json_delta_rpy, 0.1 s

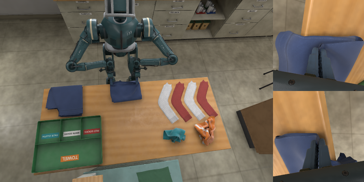R 334 -113 27, 54 0 -84, -84 0 -54, 4. L 345 127 32, 54 0 -84, 84 0 54, 4. Base. Camera 956 -52 1323, -37 12 -92, 11 99 8

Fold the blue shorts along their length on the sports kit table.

{"right": {"position": {"x": -1.6, "y": -0.6, "z": -1.6}, "rotation": {"roll": 0.0, "pitch": -0.5, "yaw": 0.0}, "grip": 0.00}, "left": {"position": {"x": -0.6, "y": 0.5, "z": -1.5}, "rotation": {"roll": -0.1, "pitch": -0.4, "yaw": 0.0}, "grip": 0.05}}
